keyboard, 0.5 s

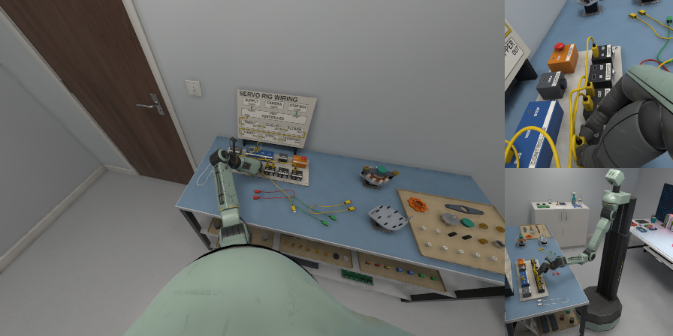R 15 701 636, 17 69 70, 91 16 -38, 0, tips 18 41 149, 22 68 151, 8 54 75, -14 52 67. Base. Head -8 50. Camera 778, 0 76 65, 100 0 0

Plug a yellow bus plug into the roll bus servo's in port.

> f8 x1 thumb 1 11 -7 index 2 -10 -7
